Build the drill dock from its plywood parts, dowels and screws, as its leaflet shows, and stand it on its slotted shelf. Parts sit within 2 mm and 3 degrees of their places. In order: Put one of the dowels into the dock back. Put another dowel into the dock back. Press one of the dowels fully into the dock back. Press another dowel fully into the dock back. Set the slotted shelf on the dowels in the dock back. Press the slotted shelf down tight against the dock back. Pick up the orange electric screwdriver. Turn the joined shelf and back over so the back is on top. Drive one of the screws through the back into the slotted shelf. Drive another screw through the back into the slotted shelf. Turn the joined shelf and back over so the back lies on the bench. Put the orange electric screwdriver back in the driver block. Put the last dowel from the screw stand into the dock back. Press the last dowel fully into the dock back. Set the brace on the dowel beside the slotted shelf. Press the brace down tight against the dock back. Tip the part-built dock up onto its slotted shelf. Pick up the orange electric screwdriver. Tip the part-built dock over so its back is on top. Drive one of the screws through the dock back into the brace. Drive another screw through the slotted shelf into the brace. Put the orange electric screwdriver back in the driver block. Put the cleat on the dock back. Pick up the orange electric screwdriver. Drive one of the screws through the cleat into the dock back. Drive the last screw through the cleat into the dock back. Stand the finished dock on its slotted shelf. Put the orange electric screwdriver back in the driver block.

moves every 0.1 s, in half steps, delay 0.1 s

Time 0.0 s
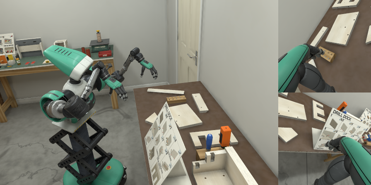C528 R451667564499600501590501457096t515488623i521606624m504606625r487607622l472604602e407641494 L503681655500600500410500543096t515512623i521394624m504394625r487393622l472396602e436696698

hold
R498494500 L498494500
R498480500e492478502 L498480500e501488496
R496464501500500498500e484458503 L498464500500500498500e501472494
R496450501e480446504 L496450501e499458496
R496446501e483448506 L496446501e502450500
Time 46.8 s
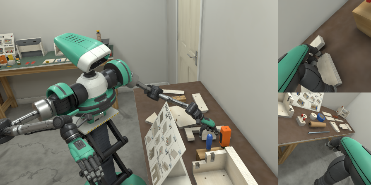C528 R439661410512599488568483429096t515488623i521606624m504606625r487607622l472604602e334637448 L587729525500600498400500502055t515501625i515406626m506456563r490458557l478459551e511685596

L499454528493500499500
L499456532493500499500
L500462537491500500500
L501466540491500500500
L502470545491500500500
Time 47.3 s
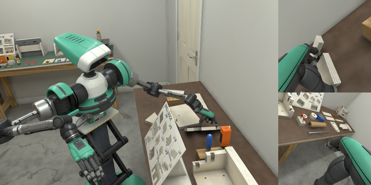C528 R439661410512599488568483429096t515488623i521606624m504606625r487607622l472604602e334637448 L587716531500599489400501502056t515501625i515406626m506455563r490457556l478458551e511683605

L501472547494500501500e496480550
L501470543494500501500e497476545
L500462534494500501500
L499450523
L499444514
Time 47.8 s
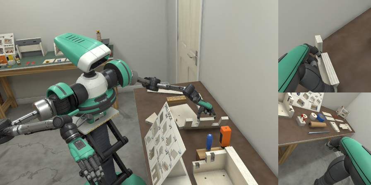C528 R439661410512599488568483429096t515488623i521606624m504606625r487607622l472604602e334637448 L587708542500598482400501502056t515501625i515406626m506455563r490457556l478458551e510678617

L501442506
L499452503500500500500t501481501
L498468501
hold
hold
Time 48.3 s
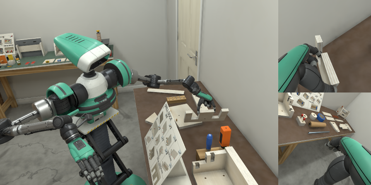C528 R439661410512599488568483429096t515488623i521606624m504606625r487607622l472604602e334637448 L587696544500598481400500502056t515501625i515406626m506455563r490457556l478458551e512674618

hold
L500496500
E502500
E518503
E547508
E581513
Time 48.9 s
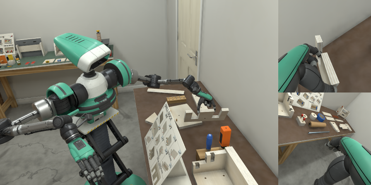C528 R439661410512599488568483429096t515488623i521606624m504606625r487607622l472604602e334637448 L587696544500598482400500502056t515501625i515406626m506455563r490457556l478458551e512674618

E609518
E624520
E621519
E601516
E568511
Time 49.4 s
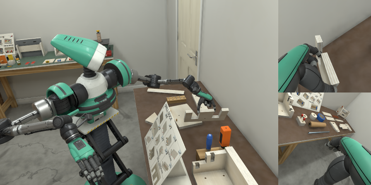C528 R439661410512599488568483429096t515488623i521606624m504606625r487607622l472604602e334637448 L587696544500598482400500502056t515501625i515406626m506455563r490457556l478458551e512674618

hold
hold
Lt502481501i500519501
hold
hold
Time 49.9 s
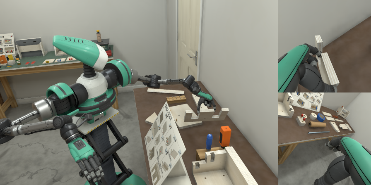C528 R439661410512599488568483429096t515488623i521606624m504606625r487607622l472604602e334637448 L587696544500598482400500502056t515501625i515406626m506455563r490457556l478458551e512674618

hold
L499476502
L496456505500502500500
L485452514497512503500
L473464527494522506500
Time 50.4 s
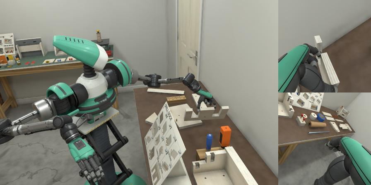C528 R439661410512599488568483429096t515488623i521606624m504606625r487607622l472604602e334637448 L587691545500598481400500502056t517501625i514406625m506455563r490457556l478458551e513672618

L466478538491530508500t499481501
L462488541491534510500
L461494540489536509500
L462494541489534509500
L462496543489534509500
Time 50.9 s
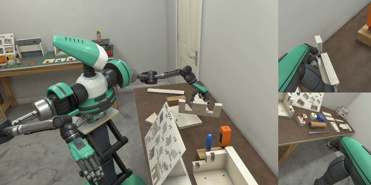C528 R439661410512599488568483429096t515488623i521606624m504606625r487607622l472604602e334637448 L578686554487596475404495529056t515501625i514406625m506455563r490457556l478458551e506671629

L462494543491536510500
L460496542491536510500
L462496541491534510500
L462498541490534512500
L462496541490536512500
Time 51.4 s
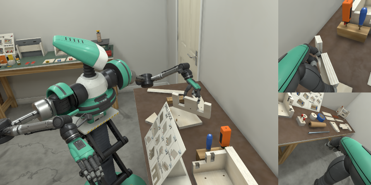C528 R439661410512599488568483429096t515488623i521606624m504606625r487607622l472604602e334637448 L567685565472592472419493558056t515501625i514406625m506455563r490457556l478458551e498678632

L461496540488536511500
L461496540489536509500
L462496541491536510500
L462496541490536512500e495488515
L461498540490534512500e493474529
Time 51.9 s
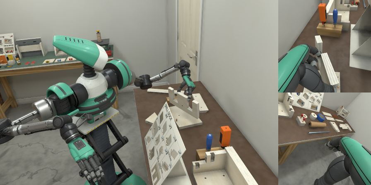C528 R439661410512599488568483429096t515488623i521606624m504606625r487607622l472604602e334637448 L556684576456586475442494582056t514501625i514406625m506455563r490457556l478458551e495680632

L461498540491534510500e492468533
L463502539491534510500e492470527
L467512534491532510500e494476521
L476532524493524508500e489478522
L485548514496514505500e487478521
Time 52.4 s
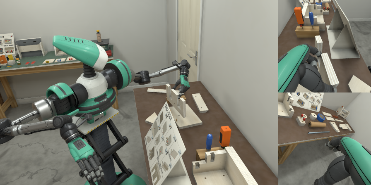C528 R439661410512599488568483429096t515488623i521606624m504606625r487607622l472604602e334637448 L545685586442580483470499596056t514501624i514406625m506455563r490457556l478458551e493673639

L494548506e490480518
L498536501e495488511
L500520500500500500500
hold
hold
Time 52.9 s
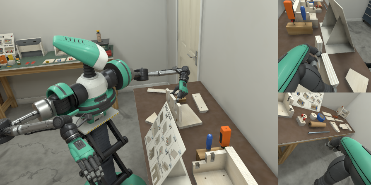C528 R439661410512599488568483429096t515488623i521606624m504606625r487607622l472604602e334638448 L543695588439578485477500597056t514501624i514406625m506455563r490457556l478458551e491670643

hold
L502506501499500502500
L503514503499498504500
L503514503498498506500
L501512502
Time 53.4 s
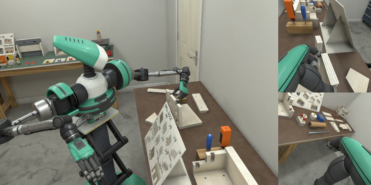C528 R439661410512599488568483429096t515488623i521606624m504606625r487607622l472604602e334638448 L544697588438577485476500597056t514501624i514406625m506455563r490457556l478458551e491670643

L502506501499500502500
hold
hold
hold
L498498499501500502500t503481501
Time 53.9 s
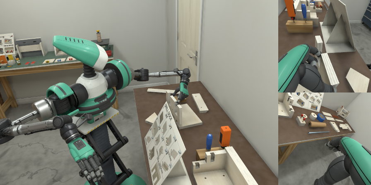C528 R439661410512599488568483429096t515488623i521606624m504606625r487607622l472604602e334638448 L544699589437576484476500597056t514501624i514406625m506455563r490457556l478458551e492670642

L498498499501500504500
hold
hold
L500498500499500502500
hold
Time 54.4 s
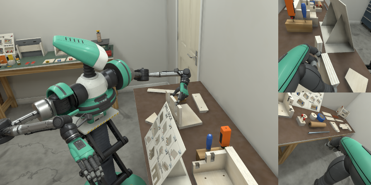C528 R439661410512599488568483429096t515488623i521606624m504606625r487607622l472604602e334638448 L544699588435575484476500597056t515502625i514406625m506455563r490457556l478458551e492670642

L500498500499500502500
hold
hold
L500500500
L502502501
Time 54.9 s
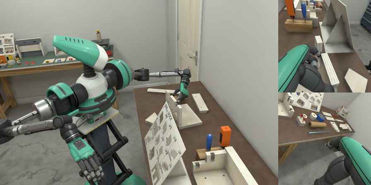C528 R439661410512599488568483429096t515488623i521606624m504606625r487607622l472604602e334638448 L544699588434574484476500597056t515502625i514406625m506455563r490457556l478458551e492670642

hold
hold
hold
L500498500
hold
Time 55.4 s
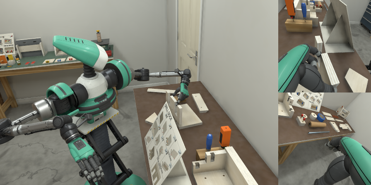C528 R439661410512599488568483429096t515488623i521606624m504606625r487607622l472604602e334638448 L544699589434574484476500597056t515502625i514406625m506455563r490457556l478458551e493670642

L502498501t501481501i502518501
hold
hold
hold
L500502500
L500506500
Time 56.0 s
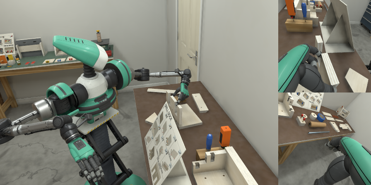C528 R439661410512599488568483429096t515488623i521606624m504606625r487607622l472604602e334638448 L544700589434574484476500597056t514501625i515406626m506455563r490457556l478458551e493670642

L500508500
L500508500
hold
hold
hold
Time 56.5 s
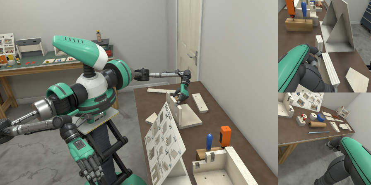C528 R438661410512599488568483429096t515488623i521606624m504606625r487607622l472604602e334638448 L544701589434574484476500597056t516502625i516406626m506455563r490457556l478458551e493670642

L501504498t500486501i500513501
Lt500495501i500504501
Lt500501500i500499500
Li500499500
Lt499501500i500498500
Lt499501500i500498500
Lt499505500i500494500m500501502r500501502l500501501
Lt499508498i499492498m500501506r500503503
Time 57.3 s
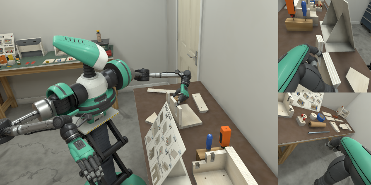C528 R439661410512599488568483429096t515488623i521606624m504606625r487607622l472604602e334638448 L544702588434574484476500597061t516505624i516403626m506455563r490457556l478458551e493670642

Lt499506498m500502507r500502506l500501504
Lt500502499m500501507l501503505
Lm500500505r500500503l501502506
Li500499500m500499504r500500502
Lr500500502l501499503
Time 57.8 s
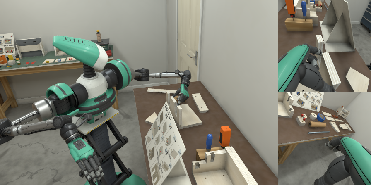C528 R439661410512599488568483429096t515488623i521606624m504606625r487607622l472604602e334638448 L544702588434574484476500597071t515513623i515395624m506457572r490460562l478461557e493670642

Lr500500502l501500502
Lr500500502
Lr500500502
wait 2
L502480501
L506456502
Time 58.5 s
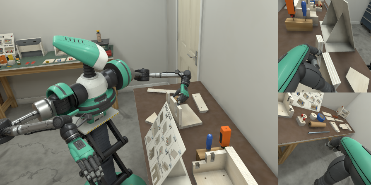C528 R439661410512599488568483429096t515488623i521606624m504606625r487607622l472604602e334638448 L544702588434574484476500597072t515512623i515394624m506456574r490460566l479461560e493670642

L510440503
L510432503
L510422503e518470501
L508422502
L504436501
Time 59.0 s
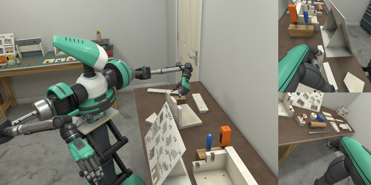C528 R439661410512599488568483429096t515488623i521606624m504606625r487607622l472604602e334637448 L547685589434574484476500597072t515512623i515394624m506456574r490460566l479461560e496665642

L502456501
L502478501
hold
hold
hold
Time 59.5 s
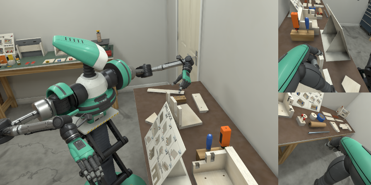C528 R439661410512599488568483429096t515488623i521606624m504606625r487607622l472604602e334637448 L547675589434574484476500597072t515512623i515394624m506456574r490460566l479461560e498662642

R500494500 L500494500
R498482499e498478501 L499482502e504506487
R498464501e496456505 L499466502e505504476
R499452502e497444503 L498452499e506490475
R499448502e499446502 L498448501e507480477
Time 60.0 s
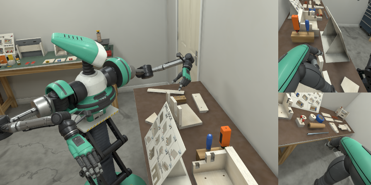C528 R438656410512599488568483429096t515488623i521606624m504606625r487607622l472604602e334633449 L548670589434574484476500597072t515512623i515394624m506456574r490460566l479461560e499663639

R500446500e500450500 L500446500e507472483
R501456498e500456500 L500458500e503466490
R501462498e499456502 L501462498e499460498
R501460498e498452501 L501460498e498456499
R500472500e497452503 L500468500e498458499
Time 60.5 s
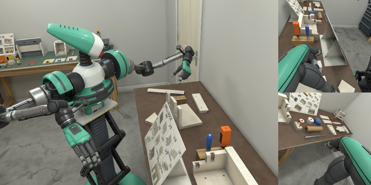C528 R438642410512599488568483429096t515488623i521606624m504606625r487607622l472604602e334620449 L547657589434573484476500597072t515512623i515394624m506456574r490460566l479461560e500654635

R500486500e497468503 L500486500e498476499
hold
hold
hold
hold
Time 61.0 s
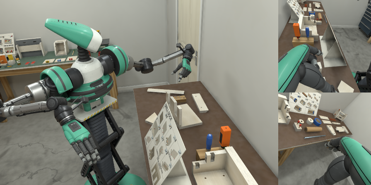C528 R439640410512599488568483429096t515488623i521606624m504606625r487607622l472604602e334613449 L547654589434573484476500597072t515512623i515394624m506456574r490460566l479461560e500649635

hold
B500499503
L499498502 B501498512
B502497523
B502495534
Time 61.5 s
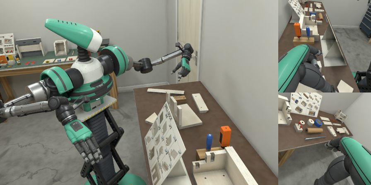C528 R442640410512599488570483430096t515488623i521606624m504606625r487607622l472604602e335613447 L546654592435574482473500596072t515512623i515394624m506456574r490460566l479461560e498649636

B503494544
B504493553
B505491561
B505490568
B505490574
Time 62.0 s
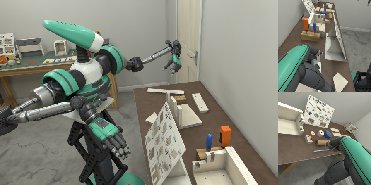C528 R467640414514599490582483445096t515488623i521606624m504606625r487607622l472604602e353613431 L535654613439574470455500590072t515512623i515394624m506456574r490460566l479461560e481649646

B505489577
B506489579
B506489579
B506489578
B506489575
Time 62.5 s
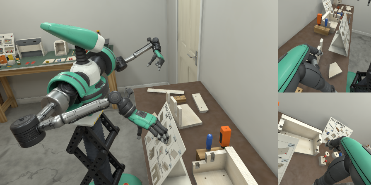C528 R503640428516599495594483471096t515488623i521606624m504606625r487607622l472604602e389613413 L510654638451574454431500573072t515512623i515394624m506456574r490460566l479461560e450649655

B505490570
B504491563
B504493556
B504494547
B503495537
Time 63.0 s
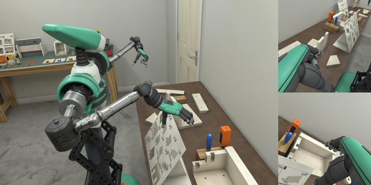C528 R528640448517599499598483494096t515488623i521606624m504606625r487607622l472604602e423613405 L485654654463574443416500554072t515512623i515394624m506456574r490460566l479461560e421649655

B502496527
B501497516
hold
hold
hold
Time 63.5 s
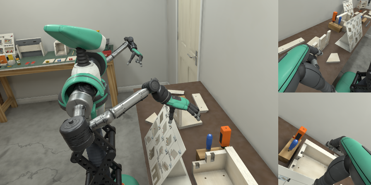C528 R535640454517599500599483501096t515488623i521606624m504606625r487607622l472604602e435613405 L478654657467574441412500548072t515512623i515394624m506456574r490460566l479461560e412649653

hold
hold
hold
hold
hold
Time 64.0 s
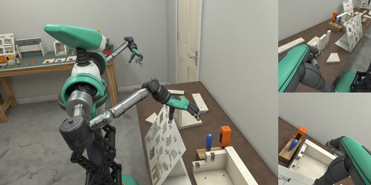C528 R535640455517599500599483501096t515488623i521606624m504606625r487607622l472604602e435613405 L478654657467574441413500548072t515512623i515394624m506456574r490460566l479461560e412649653

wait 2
E494501
E473506
E442513
E409520
E387524
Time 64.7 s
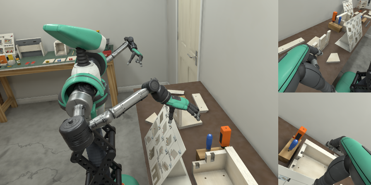C528 R535640455517599500599483501096t515488623i521606624m504606625r487607622l472604602e435613405 L478654657467574441413500548072t515512623i515394624m506456574r490460566l479461560e412649653

E383525
E397522
E428516
hold
hold
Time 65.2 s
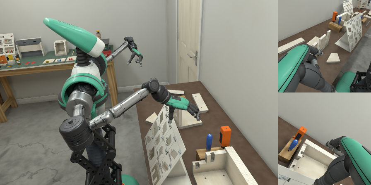C528 R535640455517599500599483501096t515488623i521606624m504606625r487607622l472604602e435613405 L478654657467574441413500548072t515512623i515394624m506456574r490460566l479461560e412649653

hold
hold
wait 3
Lm500500501
Li502500500m499499514r500500504l500500501
Li504500500m498488534r499497528l501504514
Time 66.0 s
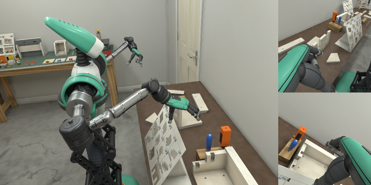C528 R535640455517599500599483501096t515488623i521606624m504606625r487607622l472604602e435613405 L478654657467574441413500548072t515512623i515394624m506456575r490460566l479461560e412649653

Li505499500m498458546r496470552l498488540
Lm499447534r495439548l493454545
Lm500454515r497439524l492434524
Lm500475502r501468503l493450502
Li501498499m500489499r502486498l500479495
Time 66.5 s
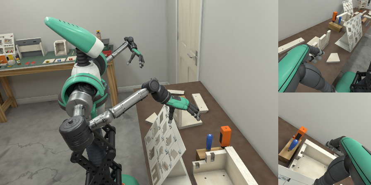C528 R535640455517599500599483501096t515488623i521606624m504606625r487607622l472604602e435613405 L478654657467574441413500549096t515512623i520396625m504401626r486401623l472409608e412649653

Ll501495498
Lm500498500l501496498
R503504512 L509504493503498497500e494500499
R510510533501502498500 L523512482507494494500e487498501
R518520555500502496500 L540522467511490490500e476496500
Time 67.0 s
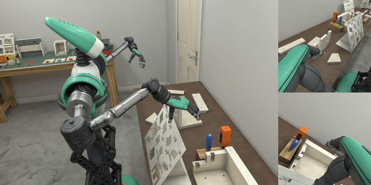C528 R535640456517599500599483501096t515488623i521606624m504606625r487607622l472604602e436614405 L479655656469575442412500547096t515512623i521399626m504394625r488393622l472396602e411649653

R525528574500502496500 L557530455516488483500e475502498
R527534588500504496500 L566536448519486480500
R529534595500504496500 L572540444520482478500
R529534600500504496500 L575540441520480478500e501542477
R527536599498504495500 L574540440520482478500
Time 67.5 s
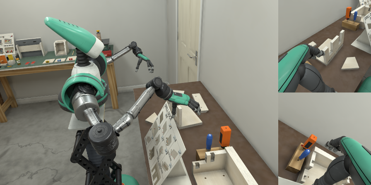C528 R542649478521598500598479497096t515488623i521606624m504606625r487607622l472604602e455627412 L497664643488587453407507537096t515512623i521399626m504394625r488393622l472395602e407651652

R523538599499504493500 L574538440521482476500
R519538597501504494500 L574540440521482476500
R516538599501504494500 L574542440523480477500
R514538600499504493500 L574542440523480477500
R512540599e551516574 L574542440521482476500
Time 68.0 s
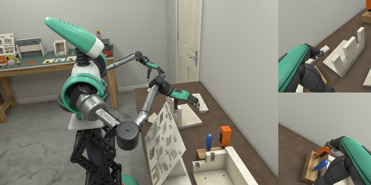C528 R548659505525597498597475493096t515488623i521606624m504606625r487607622l472604602e475640430 L518676628511595472405518524096t515512623i521399626m504394625r488393622l472395602e409658648

R510540598500502496500e551492570 L575542441521482476500e532536472
R508540597501504494500e551474570 L568546444520484478500
R506544596501504494500e548470575 L558556451518486479500
R506544596501504494500e544466580 L541564465513490484500
R504544597e539464586 L524570480507494490500
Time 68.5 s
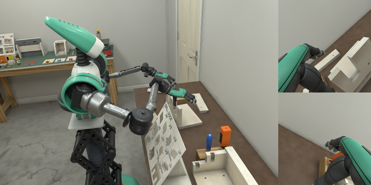C528 R551671532529596496595471490096t515488623i521606624m504606625r487607622l472604602e489638451 L536689615531595492407532516096t515512623i521399626m504394625r488393622l472395602e417667640

R502544597500502496500e531466594 L512568492
R500546596501504494500e524468602 L503566497501498498500
R501550588e514472600 L500556500
R501558572500502496500e505476596 L500544500
R501564553e496494579 L500526500
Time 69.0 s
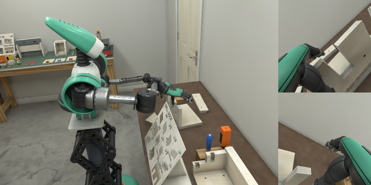C528 R551685557533594495593467487096t515488623i521606624m504606625r487607622l472604602e496630477 L539706613534594494407534514096t515512623i521399626m504394625r488393622l472395602e417674633

R499568532501500498500
R498570514
R498568504
R498558499e492522518
R497544501e493522512
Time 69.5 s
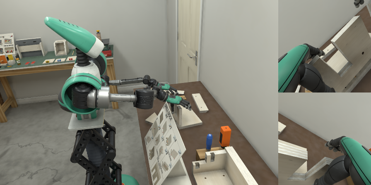C528 R552703563534594494593466486096t515488623i521606624m504606625r487607622l472604602e494634491 L539709613534594494407535514096t515512623i521399626m504394625r488393622l472395602e417674632

R500526500e494522504
hold
R500500500
hold
hold
hold
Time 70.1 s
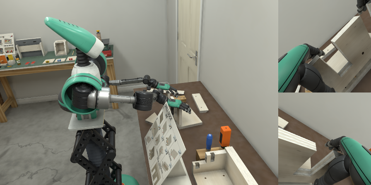C528 R552708563534594495593466486096t515488623i521606624m504606625r487607622l472604602e492638493 L539709613534594494407535514096t515512623i521398626m504394625r488393622l472395602e417675632

hold
hold
hold
L498500499
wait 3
R503514497502502501500e494520499 L499516497502502501500
R506528496502504501500e487536501 L500530496
R506530496e488534503 L500530496
R503522499e489524504 L500524496
